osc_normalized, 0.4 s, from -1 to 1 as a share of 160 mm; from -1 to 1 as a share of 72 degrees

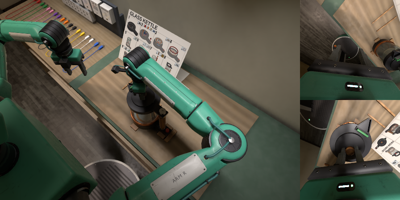R 502 -8 229, 0 0 -100, 79 61 0, 29. L 386 271 272, 0 -1 -100, 59 -81 1, 59. Base. Camera 217 -350 916, 35 37 -86, 66 -75 -6

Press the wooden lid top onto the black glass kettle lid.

[-0.008, -0.002, 0.000, 0.000, 0.000, 0.000, 0.59, 0.000, 0.000, 0.000, 0.000, 0.000, 0.000, -0.08, 0.000, 0.000, 0.000]
